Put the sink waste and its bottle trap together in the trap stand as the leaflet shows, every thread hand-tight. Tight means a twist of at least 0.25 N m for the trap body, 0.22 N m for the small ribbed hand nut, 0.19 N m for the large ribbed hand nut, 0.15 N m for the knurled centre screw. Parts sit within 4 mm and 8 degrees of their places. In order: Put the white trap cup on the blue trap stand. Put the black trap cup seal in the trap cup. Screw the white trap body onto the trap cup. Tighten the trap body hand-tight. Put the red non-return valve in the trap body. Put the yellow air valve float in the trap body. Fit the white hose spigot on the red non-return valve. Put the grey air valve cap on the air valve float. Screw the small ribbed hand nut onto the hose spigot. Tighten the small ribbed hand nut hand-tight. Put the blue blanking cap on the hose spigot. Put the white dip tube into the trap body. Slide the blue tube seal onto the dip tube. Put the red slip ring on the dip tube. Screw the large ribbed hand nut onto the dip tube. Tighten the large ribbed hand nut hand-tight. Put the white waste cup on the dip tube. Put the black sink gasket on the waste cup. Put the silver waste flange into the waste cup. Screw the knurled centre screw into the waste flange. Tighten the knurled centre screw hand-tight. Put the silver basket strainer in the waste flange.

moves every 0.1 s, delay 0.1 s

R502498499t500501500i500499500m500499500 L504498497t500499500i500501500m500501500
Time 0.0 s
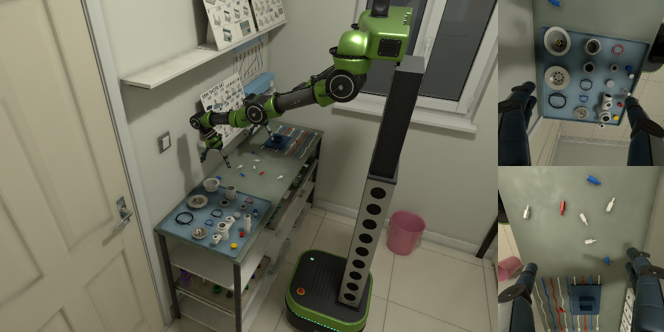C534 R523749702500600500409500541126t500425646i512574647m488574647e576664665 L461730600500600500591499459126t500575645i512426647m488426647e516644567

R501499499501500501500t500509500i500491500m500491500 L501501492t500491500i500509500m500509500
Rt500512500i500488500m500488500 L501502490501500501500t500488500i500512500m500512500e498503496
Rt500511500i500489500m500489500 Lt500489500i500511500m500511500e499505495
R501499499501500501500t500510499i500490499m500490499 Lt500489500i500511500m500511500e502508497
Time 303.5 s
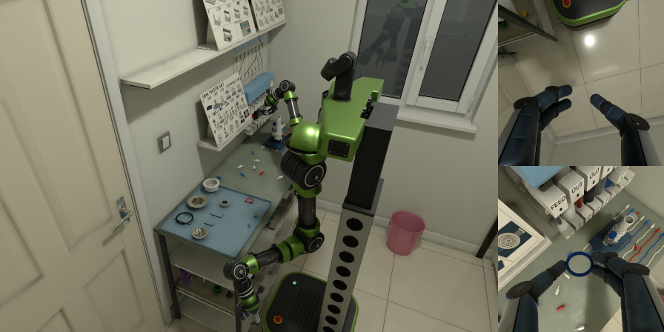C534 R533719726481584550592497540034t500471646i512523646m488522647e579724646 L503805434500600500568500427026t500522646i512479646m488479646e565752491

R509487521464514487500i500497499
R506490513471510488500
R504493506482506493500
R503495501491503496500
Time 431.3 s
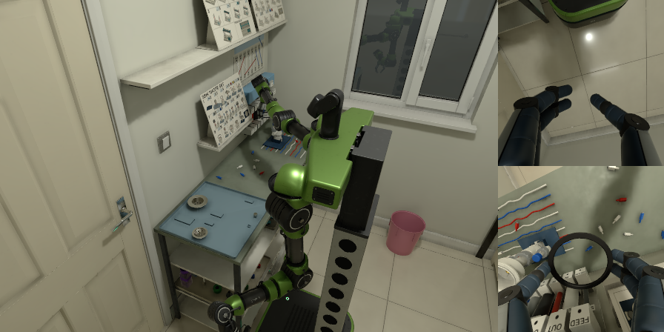C534 R532724730501600499433500426085t500448645i512550646m488549647e551691640 L489827406500600500568500427026t500522646i512479646m488479646e551774463

B500491500
B500479500
B500466500
B500456500
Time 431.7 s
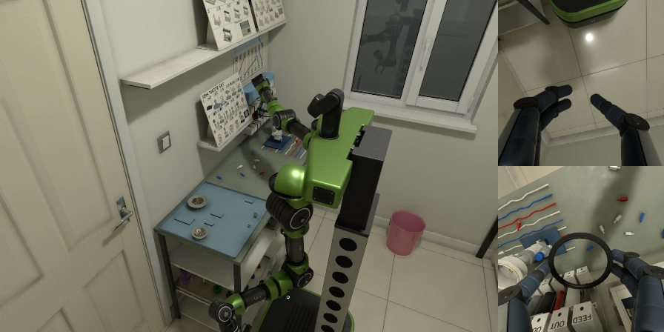C534 R533723732501600499433500426085t500448645i512550646m488549647e552691643 L491828409501600500568500427026t500522646i512479646m488479646e553774467

B500448501
B500443501
B500443500
B500446500
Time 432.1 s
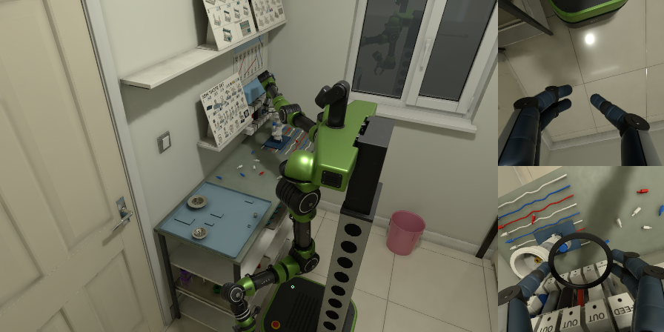C534 R543724752501600499433500425085t500448645i512550646m488549647e562691662 L501827429500600500568500427026t500522646i512479646m488479646e563774486

B500451500
B500459500
B500471500
B500484500
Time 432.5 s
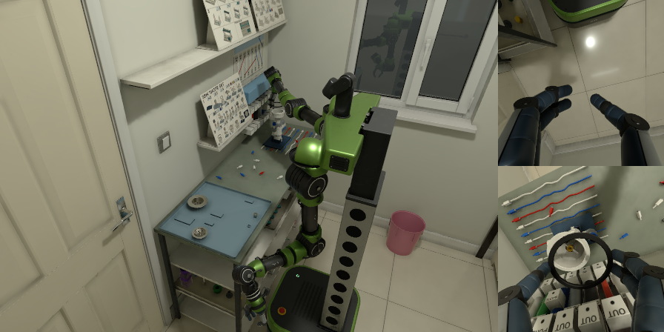C534 R553725772501600498433499425085t500448645i512550646m488549647e571692681 L511827448500600499568499427026t500522646i512479646m488479646e572774505

hold
hold
hold
hold
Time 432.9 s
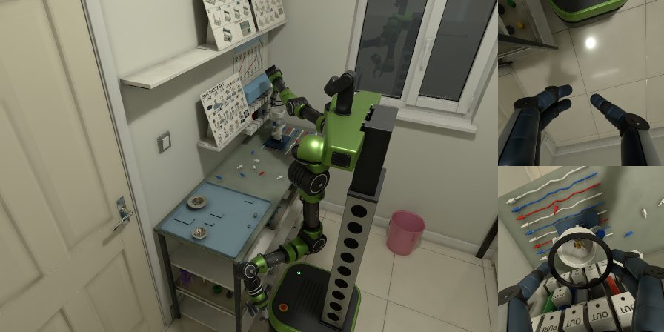C534 R554724775501600499433500425085t500448645i512550646m488549647e573692685 L512828451500600500568500427026t500522646i512479646m488479646e573774509

hold
hold
hold
hold
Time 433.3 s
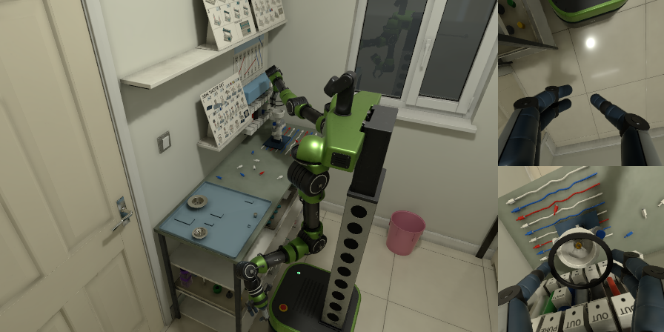C534 R554724775501600499433500425085t500448645i512550646m488549647e573691685 L512827451500600499568499427026t500522646i512479646m488479646e574774509

hold
hold
hold
R502509500
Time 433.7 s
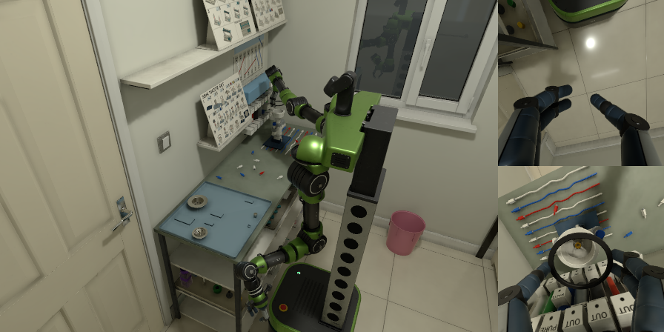C534 R554724775501600499433500425085t500448645i512550646m488549647e573691685 L512827451500600500568500427026t500522646i512479646m488479646e574774509

R503518500
R504526501
R504528501
R503521501
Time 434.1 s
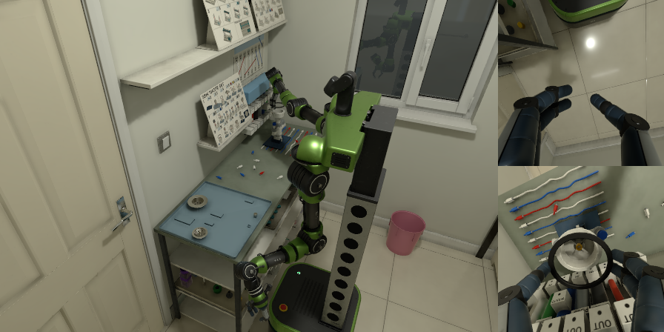C534 R555729775501600499433500425085t500448645i512550646m488549647e574694685 L512827451500600500568500427026t500522646i512479646m488479646e574774509

hold
hold
hold
hold
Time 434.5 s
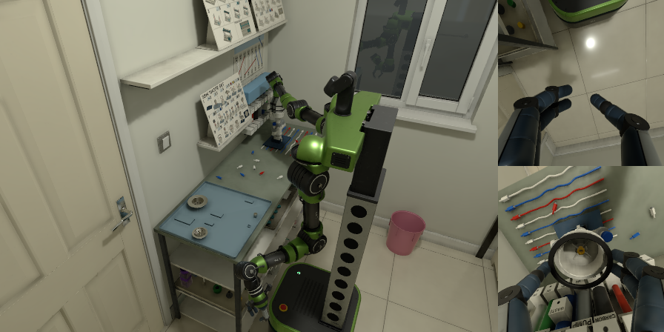C534 R555734776501600499433500425085t500448645i512550646m488549647e574696685 L512827451500600500568500427026t500522646i512479646m488479646e574774509

hold
hold
hold
R501498499
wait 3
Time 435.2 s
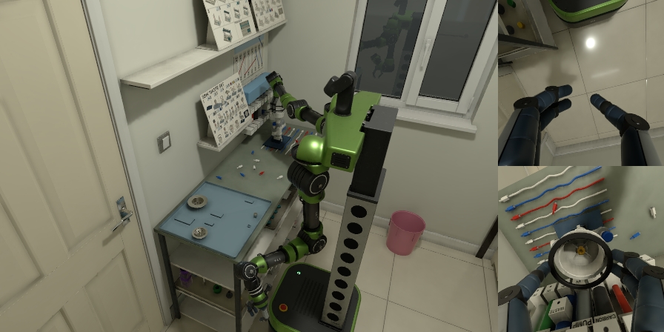C534 R555734776501600499433500425085t500448645i512550646m488549647e574696685 L512827451500600500568500427026t500522646i512479646m488479646e574774509

R501499498
R501500497501500501500
R501501496
R501503496502500501500
R501503497502501501500
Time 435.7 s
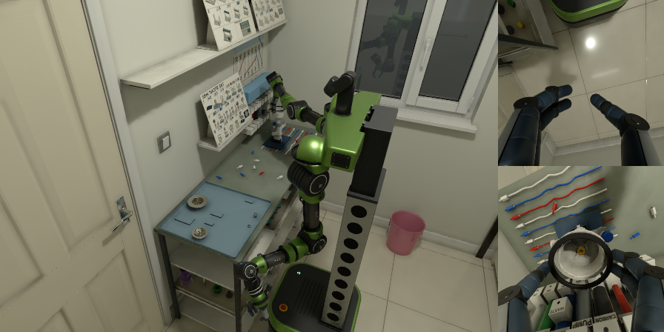C534 R555735776500600499433500425085t500448645i512550646m488549647e574698685 L512827451500600500568500427026t500522646i512479646m488479646e574774509

R501504497
R501504498
R501505498
R501506498
